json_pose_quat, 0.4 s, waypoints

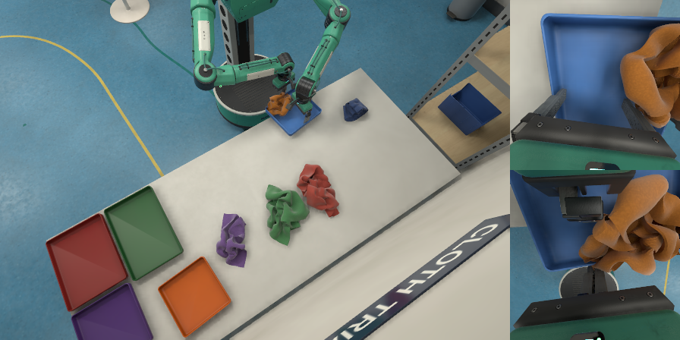R 514 -86 797, 5 0 -100, 13 -99 0, 2. L 665 -85 797, 1 0 -100, -100 1 -1, 108. Base. Camera 1210 -664 2015, -31 17 -94, 52 85 -1
{"right": {"position": [0.514, -0.086, 0.797], "rotation": [0.001, 0.998, 0.066, 0.024], "gripper": 0.002}, "left": {"position": [0.665, -0.085, 0.797], "rotation": [0.002, -0.703, 0.711, -0.006], "gripper": 0.108}, "base": [0.000, 0.000, 0.000]}

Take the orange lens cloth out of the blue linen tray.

{"right": {"position": [0.510, -0.085, 0.796], "rotation": [0.000, 0.998, 0.068, 0.015], "gripper": 0.000}, "left": {"position": [0.669, -0.083, 0.781], "rotation": [0.024, -0.709, 0.704, -0.026]}}
